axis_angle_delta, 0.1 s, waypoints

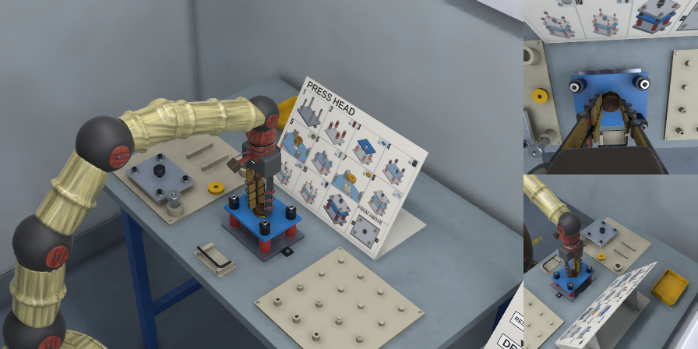R 650 -117 91, 0 0 -100, -21 -98 0, 34. Base. Camera -514 -1050 1470, 59 47 -65, 62 -79 -1

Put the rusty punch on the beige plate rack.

position: 0.1 -0.1 3.2; rotation: -0.23 -0.04 0.97 0.7; gripper: 2.6
base: 0.0 -0.1 0.0
